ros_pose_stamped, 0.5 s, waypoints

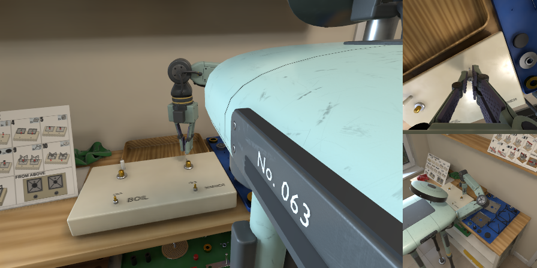R 589 195 122, 0 0 -100, -43 -91 0, 9. Base. Camera -74 233 443, 91 -13 -39, -15 -99 -4
pose: {position: {x: 0.5891, y: 0.1949, z: 0.1224}, orientation: {x: 0.976, y: -0.218, z: 0.001, w: 0.000}}
gripper: {position: 0.0088}
base: {forward: 0.0000, left: 0.0000, turn_left: 0.000}

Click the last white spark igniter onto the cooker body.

pose: {position: {x: 0.5907, y: 0.1973, z: 0.1067}, orientation: {x: 0.975, y: -0.221, z: 0.002, w: -0.001}}
gripper: {position: 0.0072}
base: {forward: -0.0005, left: -0.0002, turn_left: 0.000}
